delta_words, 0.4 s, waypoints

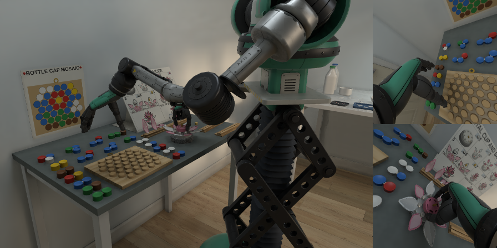R -18 411 1172, 1 100 5, -79 -2 61, 29, tips 17 16 124, 16 74 125, 6 45 62, -10 43 56, -22 42 51. L -270 310 868, 0 100 0, 100 0 0, 96, tips 15 12 123, 21 -106 124, 4 -106 125, -13 -107 122, -28 -104 102. Base. Camera 476, 0 32 95, 100 -1 0

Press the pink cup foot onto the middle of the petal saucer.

R right 1 down 11 close 16t502521496i502479495m500500500r500499500l500500500 L right 0 tipaway 0 B500500500
